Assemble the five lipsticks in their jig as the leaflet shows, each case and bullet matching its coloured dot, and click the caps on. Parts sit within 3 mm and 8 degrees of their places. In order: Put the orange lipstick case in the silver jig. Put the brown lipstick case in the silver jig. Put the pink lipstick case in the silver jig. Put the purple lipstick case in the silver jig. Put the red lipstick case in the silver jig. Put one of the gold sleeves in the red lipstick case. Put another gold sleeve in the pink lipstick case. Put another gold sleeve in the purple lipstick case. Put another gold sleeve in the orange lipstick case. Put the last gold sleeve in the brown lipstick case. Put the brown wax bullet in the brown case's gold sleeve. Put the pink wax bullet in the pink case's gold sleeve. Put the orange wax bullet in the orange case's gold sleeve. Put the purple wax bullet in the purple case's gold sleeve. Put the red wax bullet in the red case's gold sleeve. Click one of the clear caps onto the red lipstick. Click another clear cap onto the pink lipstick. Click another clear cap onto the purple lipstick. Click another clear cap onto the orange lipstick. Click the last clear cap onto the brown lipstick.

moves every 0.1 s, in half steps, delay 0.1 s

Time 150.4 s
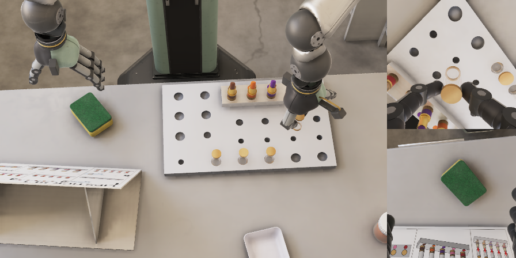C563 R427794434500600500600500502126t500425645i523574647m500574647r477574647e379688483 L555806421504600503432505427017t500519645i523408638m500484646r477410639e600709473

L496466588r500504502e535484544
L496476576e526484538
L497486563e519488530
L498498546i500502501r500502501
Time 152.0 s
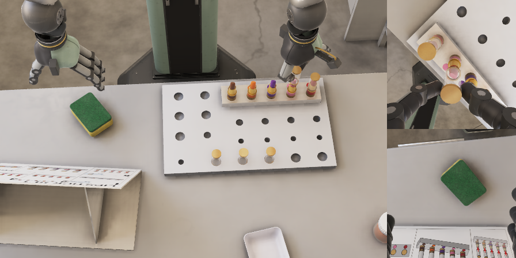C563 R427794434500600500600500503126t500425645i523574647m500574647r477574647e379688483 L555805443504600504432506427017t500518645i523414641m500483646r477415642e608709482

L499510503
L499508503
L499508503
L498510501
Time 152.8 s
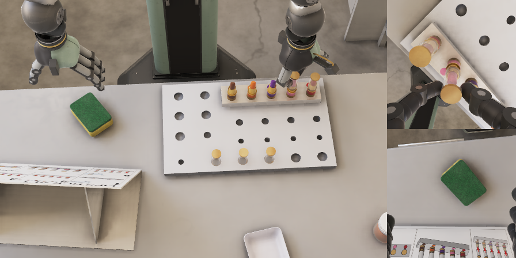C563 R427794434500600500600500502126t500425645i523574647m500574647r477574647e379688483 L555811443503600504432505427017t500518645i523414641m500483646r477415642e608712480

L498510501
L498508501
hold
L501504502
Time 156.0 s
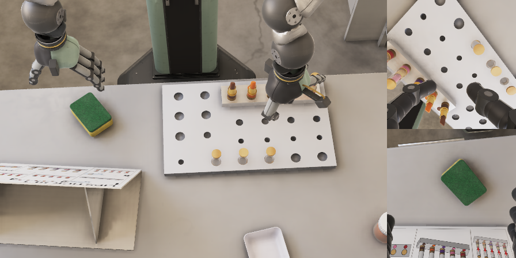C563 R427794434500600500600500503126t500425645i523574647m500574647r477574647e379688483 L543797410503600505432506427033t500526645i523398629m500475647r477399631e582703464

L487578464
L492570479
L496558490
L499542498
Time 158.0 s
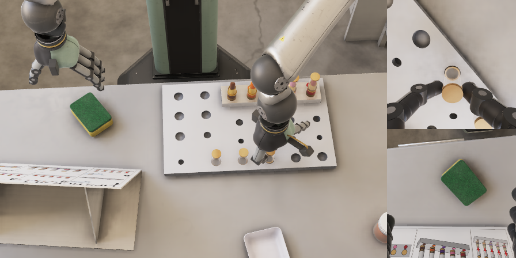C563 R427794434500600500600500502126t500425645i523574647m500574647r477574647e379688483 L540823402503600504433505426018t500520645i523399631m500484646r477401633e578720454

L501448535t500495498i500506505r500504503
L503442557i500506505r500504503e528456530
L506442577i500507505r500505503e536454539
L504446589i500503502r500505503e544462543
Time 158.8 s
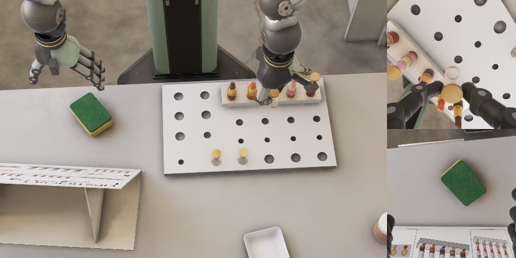C563 R427794434500600500600500502126t500425645i523574647m500574647r477574647e379688483 L542801432503600503433504426017t500519645i523409639m500484646r477413640e596706472

L503484562i500499499
L503494546i500500499
L500504531i500502501e504498507
L501506516
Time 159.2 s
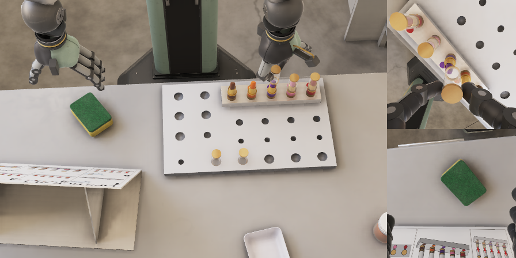C563 R427794434500600500600500502126t500425645i523574647m500574647r477574647e379688483 L543800442503600503433505426017t500519645i523411639m500484646r477415642e600705475

L500504504i500504503
L498502501
hold
Li500500499
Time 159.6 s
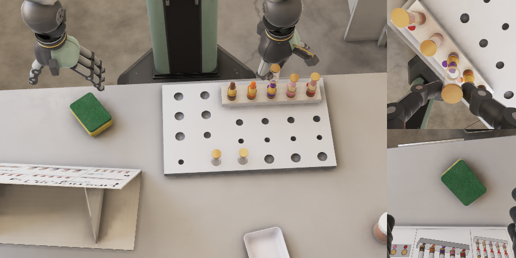C563 R427794434500600500600500503126t500425645i523574647m500574647r477574647e379688483 L543801443503600504433505426017t500519645i523415642m500484646r477415642e600705476

hold
hold
L502502503i500501500
L503508505
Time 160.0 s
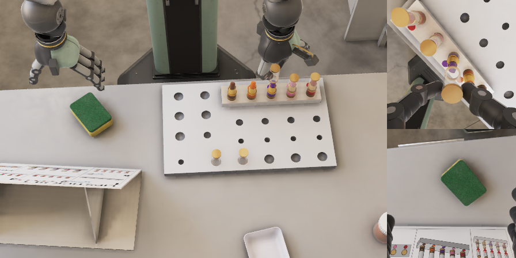C563 R427794434500600500600500503126t500425645i523574647m500574647r477574647e379688483 L542801443503600504433505426017t500519645i523414641m500484646r477415642e600705476

L502516503
L499522503
L499522503
L501518502
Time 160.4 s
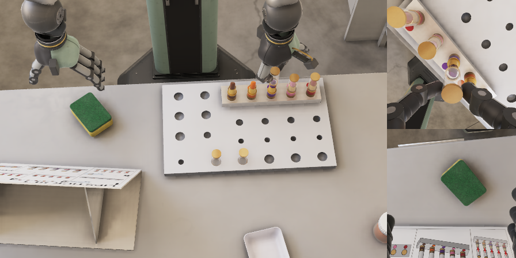C563 R427794434500600500600500502126t500425645i523574647m500574647r477574647e379688483 L543805443503600504433505426017t500519645i523416641m500484646r477415642e600708474

L501514502
L501510502
L501508502
L499508503
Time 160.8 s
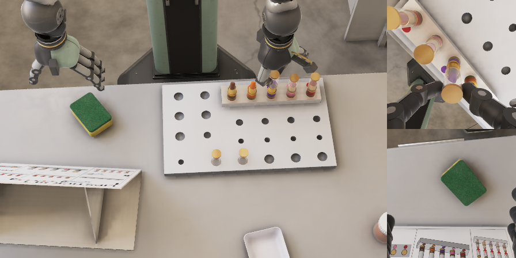C563 R427794434500600500600500503126t500425645i523574647m500574647r477574647e379688483 L543808443503600504433505426017t500519645i523416641m500484646r477415642e600709473

L499510503
L499512503
L501512502
L501512502
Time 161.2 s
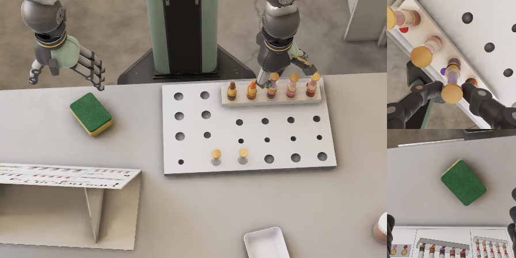C563 R427794434500600500600500503126t500425645i523574647m500574647r477574647e379688483 L543811443503600504433505426017t500519645i523416641m500484646r477415642e600711473

L500512504
L500510504
L499508503
L501506502
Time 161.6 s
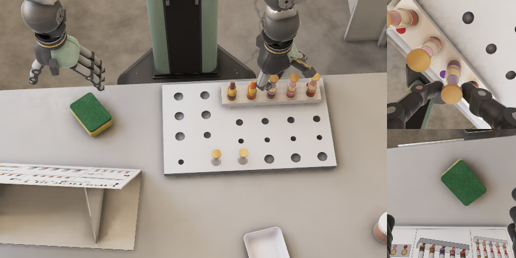C563 R427794434500600500600500502126t500425645i523574647m500574647r477574647e379688483 L543813443503600504433505426017t500519644i523416641m500484646r477415642e600712472

L501506502
L501504502
L501498502
L501494502
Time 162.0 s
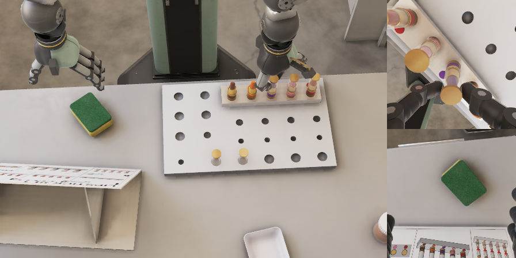C563 R427794434500600500600500503126t500425645i523574647m500574647r477574647e379688483 L543813443503600504433505426017t500518644i523416641m500484646r477415642e600712472

L501492502
L502490503
L500490504
hold
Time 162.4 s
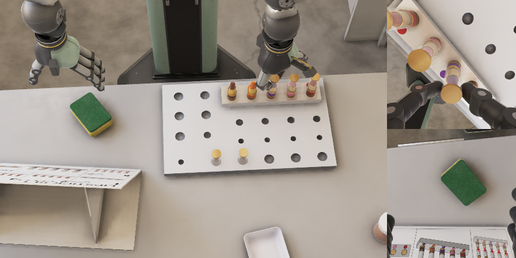C563 R427794434500600500600500503126t500425645i523574647m500574647r477574647e379688483 L543812443503600504433505426017t500519644i523416641m500484646r477415642e601711472

hold
hold
L500506500t500497499m500506498
L501510502t500499500m500502500
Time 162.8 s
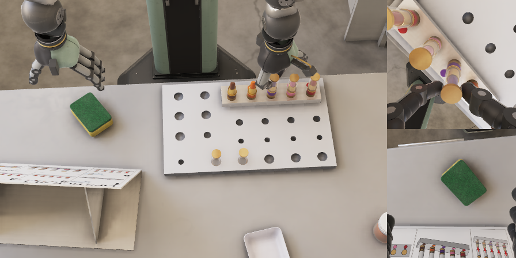C563 R427794434500600500600500502126t500425645i523574647m500574647r477574647e379688483 L543812443503600504433505426017t500519644i523416641m500484646r477415642e601711472

L499508503t500501500m500499500
L499500503
L499490503t500501500m500499500
L501480502t500501500m500499500e496484505
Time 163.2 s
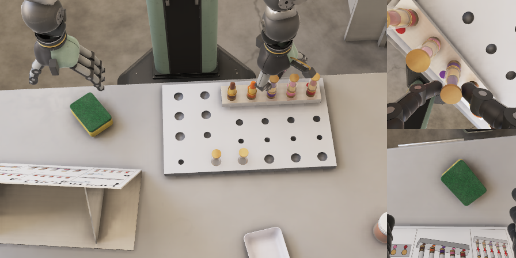C563 R427794434500600500600500502126t500425645i523574647m500574647r477574647e379688483 L543813443503600504433505426020t500520645i523416641m500482646r477415642e601712472

L500464500t500504500m500497500
L497450499t500506500i500494497m500494500r500494496
L495432492t500506500i500488493m500494500r500488492
L492420479i500486491r500487491e472442515
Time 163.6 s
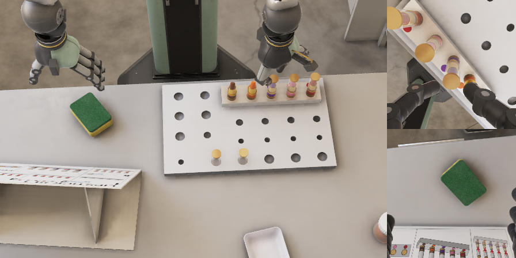C563 R427794434500600500600500502126t500425645i523574647m500574647r477574647e379688483 L543802442503600504433505426029t500524645i523411639m500478647r477411639e600706475

L483418461i500489492r500489492e455434507
L474428443i500492494r500492494
L466454427i500495496
L463486415r500497497
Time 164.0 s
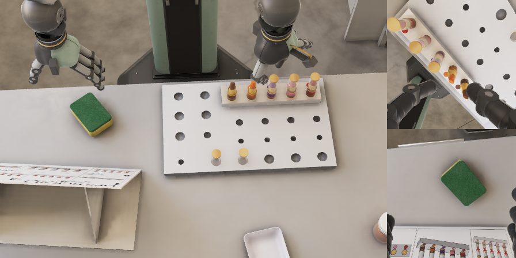C563 R427794434500600500600500502126t500425645i523574647m500574647r477574647e379688483 L537788430503600504433505426033t500526645i523398630m500475647r477399630e590696474

L462516410r500499499
L463538412
L467560421
L472572433497502499500
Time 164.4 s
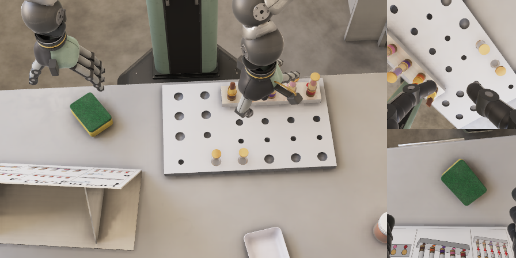C563 R427794434500600500600500503126t500425645i523574647m500574647r477574647e379688483 L529795411503600505433506426033t500527645i523398630m500475647r477397629e574701462

L477580448
L485580465i500499499
L492574479
L496560490
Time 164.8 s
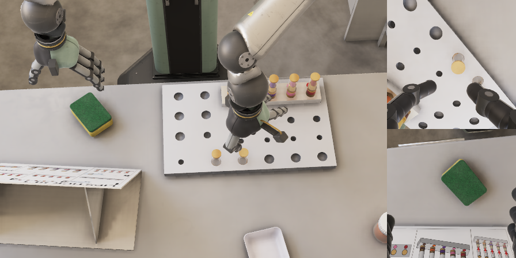C563 R426794434500600500600500502126t500425645i523574647m500574647r477574647e379688483 L524812402504600504432506427033t500527645i523398630m500475647r477397629e566712454

L501544497
L501530502
L501514502
hold
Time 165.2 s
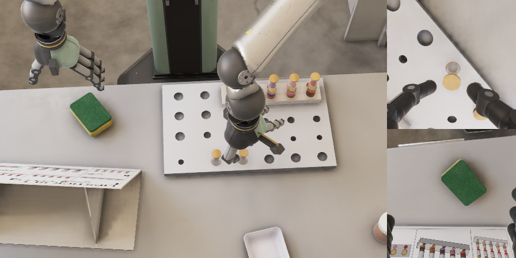C563 R427794434500600500600500503126t500425645i523574647m500574647r477574647e379688483 L524819401504600504432505427033t500527645i523398630m500475647r477397629e565716452

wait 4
L502498503
hold
hold
hold
L502512503t500497500i500499499m500503500
L502524503t500496500m500505500
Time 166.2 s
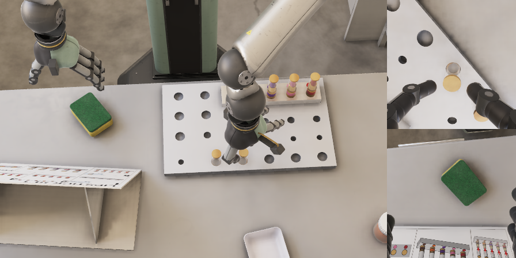C563 R427794434500600500600500503126t500425645i523574647m500574647r477574647e379688483 L524819401504600504432505427033t500527645i523398630m500475647r477397629e566717452

L502524503t500496500
L501518502500500500500t500496500m500505500
Lt500496500m500505500
Lt500496500
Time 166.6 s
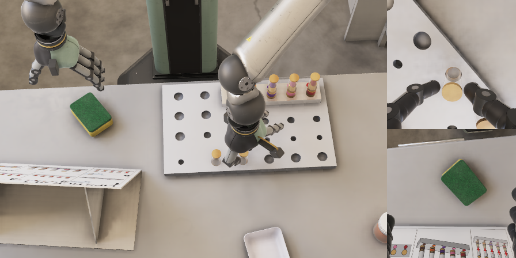C563 R427794434500600500600500503126t500425645i523574647m500574647r477574647e379688483 L525824401504600504432505427025t500523645i523399631m500480647r477397629e565719451

L501498502t500498500m500501500
L502496503t500497499i500499499m500505498r500502502
L502488503t500496499i500503502m500508497r500506505
L502474506i500505504
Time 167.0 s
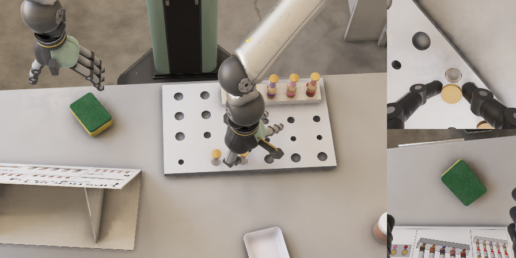C563 R427794434500600500600500503126t500425645i523574647m500574647r477574647e379688483 L525824401504600504432505427019t500520645i523400631m500484646r477398630e566719451

L503458517t500496499i500505504r500506505
L507446533i500503502r500506505
L510440557r500506505
L511442578
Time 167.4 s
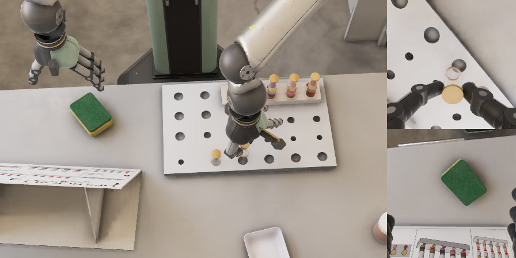C563 R426794434500600500600500502126t500425645i523574647m500574647r477574647e379688483 L525815406504600504432505427017t500520645i523409638m500485646r477405636e572712455

L513446589i500498498r500501501
L514450593
L513460589e543472539
L513468584e537476536
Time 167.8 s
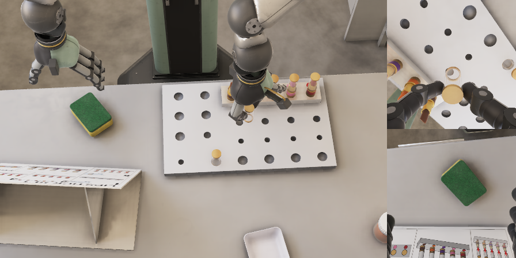C563 R427794434500600500600500503126t500425645i523574647m500574647r477574647e379688483 L528804425504600503432505427017t500520645i523412641m500485646r477408638e584704464

L511478574
L511486562
L510498546
L505504530
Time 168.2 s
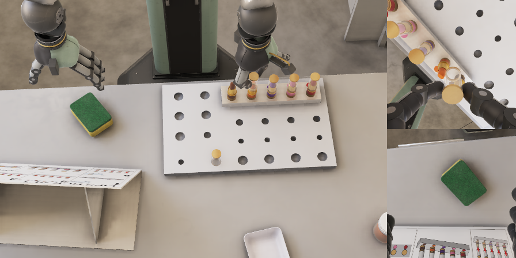C563 R427794434500600500600500502126t500425645i523574647m500574647r477574647e379688483 L531800439504600503432505427017t500520645i523412641m500485646r477408638e591703470

L501506516
L500504507
hold
Lt500495499m500505499
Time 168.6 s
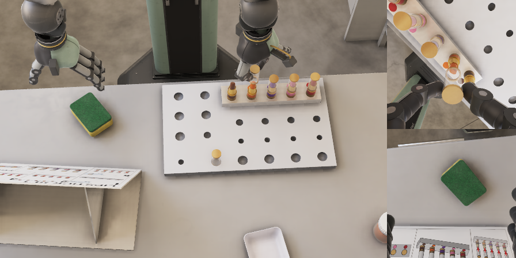C563 R427794434500600500600500503126t500425645i523574647m500574647r477574647e379688483 L531801442504600504432505427017t500520645i523412641m500485646r477408638e591703470

hold
hold
L502502503m500507498
L502508503
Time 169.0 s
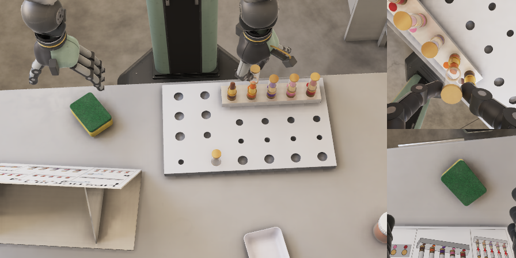C563 R427794434500600500600500503126t500425645i523574647m500574647r477574647e379688483 L531801442504600504432505427017t500519645i523412641m500484647r477408638e591703470

L500516504
L500522504
L499522503
L499518503
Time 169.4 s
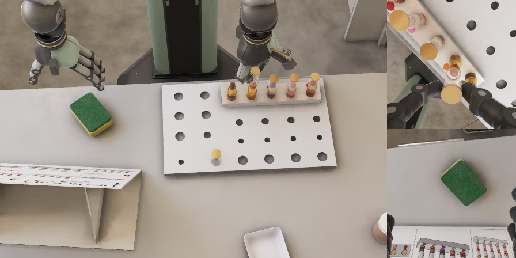C563 R427794434500600500600500503126t500425645i523574647m500574647r477574647e379688483 L532805442504600504432505427017t500519645i523412641m500484646r477408638e591706468

L501512502
L501510502
L501508502
L501508502
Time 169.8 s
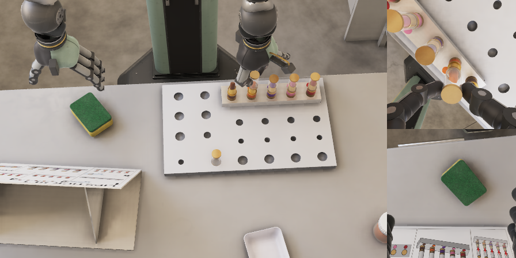C563 R427794434500600500600500503126t500425645i523574647m500574647r477574647e379688483 L532808442504600504432505427017t500519645i523412641m500484646r477408638e591707467

L501508502
L500512504
L499514503
L499514503
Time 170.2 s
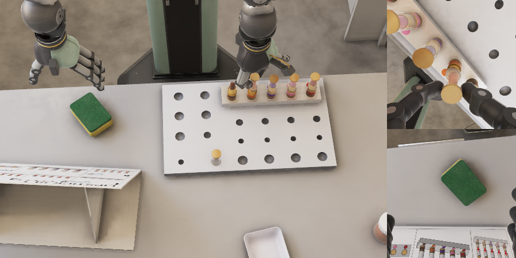C563 R427794434500600500600500503126t500425645i523574647m500574647r477574647e379688483 L532810443504600504432505427017t500519645i523412641m500484646r477408638e591709466

L499510503
L501508502e495500496
L501508502
hold
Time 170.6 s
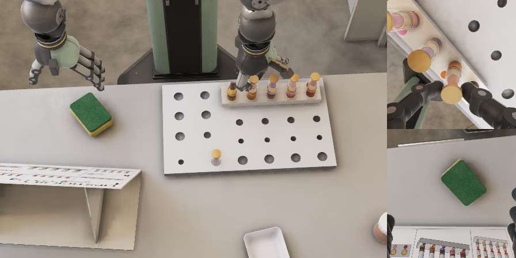C563 R427794434500600500600500503126t500425645i523574647m500574647r477574647e379688483 L531813442504600504432505427017t500519645i523412641m500484646r477408638e590709465

L500504504
hold
L502498503
L502494503
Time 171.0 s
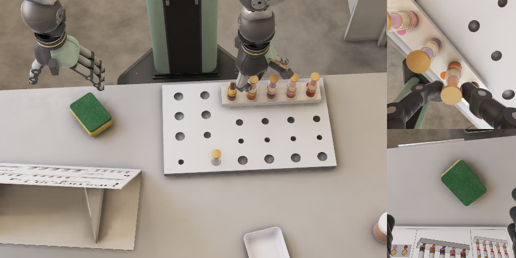C563 R427794434500600500600500503126t500425645i523574647m500574647r477574647e379688483 L531813443504600504432505427017t500519645i523412641m500484646r477408638e590709466

L500492504
L499488503
hold
hold
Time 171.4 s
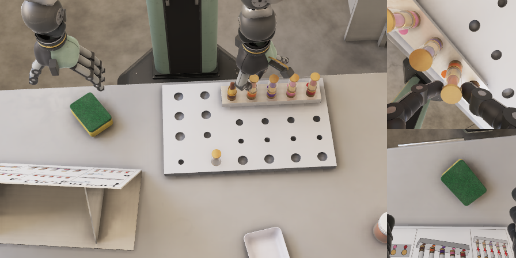C563 R427794434500600500600500503126t500425645i523574647m500574647r477574647e379688483 L531811443504600504432505427017t500519645i523412641m500484647r477408638e591708466

hold
L501504502t500497499i500496497m500505499
L501510502t500499500i500499499m500502500
Lt500501500i500499500m500499500r500499500
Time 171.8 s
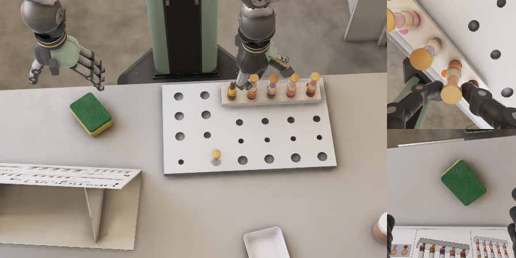C563 R427794434500600500600500503126t500425645i523574647m500574647r477574647e379688483 L531812443504600504432505427017t500519645i523412641m500484647r477408638e591709466

hold
L501490502t500501500
L500480500t500501500m500499500r500499500
L499462498t500504500m500496500r500501501
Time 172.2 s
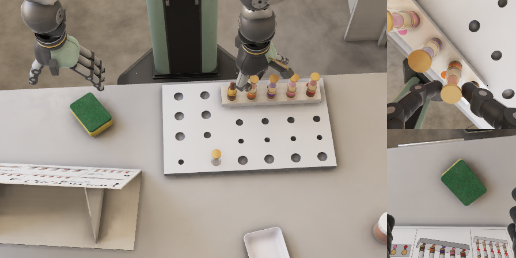C563 R427794434500600500600500502126t500425645i523574647m500574647r477574647e379688483 L531812442504600504432505427020t500520645i523412641m500482647r477408638e591708466

L496446498t500507500i500495496m500493500r500497498
L493428493t500506500i500490493r500494495
L488418481i500490492r500495496e476444522
L480420461i500490492r500496496e456434516
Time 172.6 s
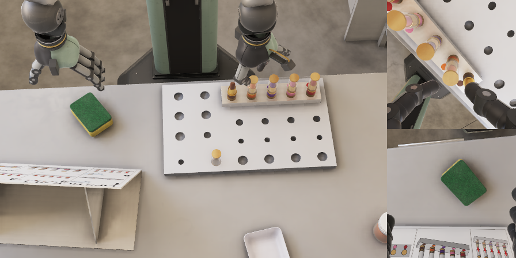C563 R427794434500600500600500502126t500425645i523574647m500574647r477574647e379688483 L530799441503600504432505427032t500526645i523406636m500476647r477405636e589700470

L470430441r500496497e442450498
L462456425i500495496e432478474
L457486413r500495496e423500461
L457516409e419518450
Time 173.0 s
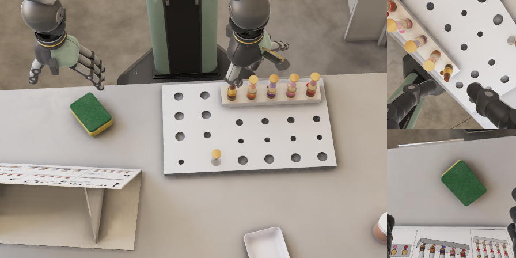C563 R427794434500600500600500502126t500425645i523574647m500574647r477574647e379688483 L524787429504600504432505427034t500527645i523399630m500475647r477404635e579693469

L457538413r500496496e419532447
L460560426r500496497e428548446
L465574437e439564448
L475580449r500496497
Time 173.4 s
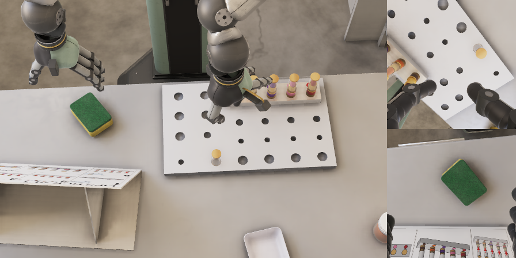C563 R426794434500600500600500503126t500425645i523574647m500574647r477574647e379688483 L513796409504600505432506427034t500527645i523397629m500475647r477400631e559703456

L483582461498498501500r500498498
L489572479
L494562490
L498546497r500498498
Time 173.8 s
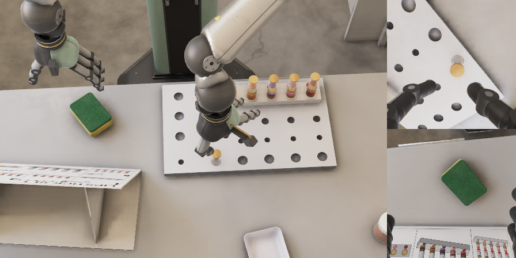C563 R426794434500600500600500503126t500425645i523574647m500574647r477574647e379688483 L509813401504600505433506426034t500527645i523397629m500475647r477399631e553714451

L498532501
hold
L502504503
L502498503
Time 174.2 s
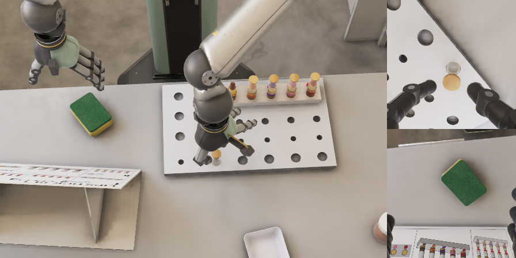C563 R426794434500600500600500502126t500425645i523574647m500574647r477574647e379688483 L509819400504600504433506426034t500527645i523397629m500475647r477399631e553717450

hold
L501500502t500498500m500503500r500498498
L501512502t500495500m500506500
L502526503
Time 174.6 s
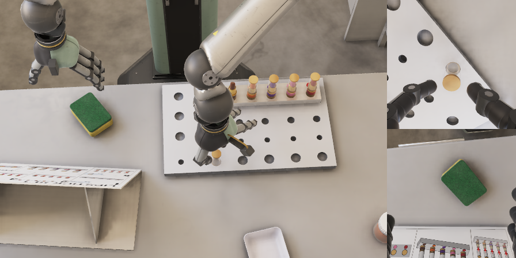C563 R426794434500600500600500502126t500425645i523574647m500574647r477574647e379688483 L509820400503600504433505426030t500526645i523397629m500477647r477400631e552717449

L502526503t500495500m500506500
L504520502t500495500m500504500
Lt500499500m500502499
Lt500496499i500502501m500507498r500499499
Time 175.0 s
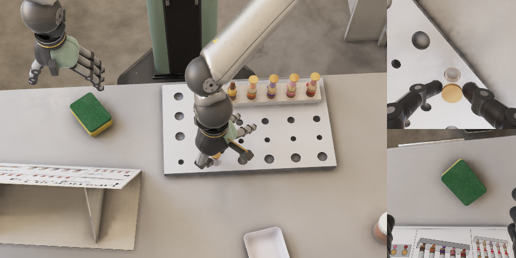C563 R426794434500600500600500502126t500425645i523574647m500574647r477574647e379688483 L509824400504600504433506426020t500521645i523397629m500483647r477400631e552720449

Lt500495498i500505504m500509497r500502502
Li500506505r500504504
L501488502i500506505m500506498r500505504
L503474505i500506505m500506498r500504503
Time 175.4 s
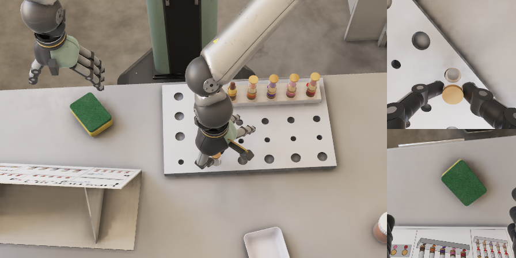C563 R426794434500600500600500503126t500425645i523574647m500574647r477574647e379688483 L509824400503600504433505426017t500520644i523403634m500485646r477404635e552720449

L507458519i500506505r500504503
L511448536i500506504r500504503
L516440559i500503502
L518440578
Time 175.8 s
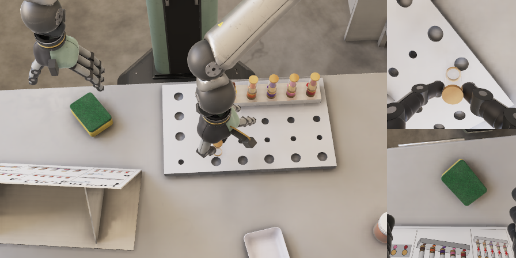C563 R426794434500600500600500502126t500425645i523574647m500574647r477574647e379688483 L511813407504600504433505426017t500520644i523410639m500485646r477408638e560712452

L521444590500502500500i500502501e556454533
L523450597e557458538
L522458595e553468535
L520466589i500503501e548478531
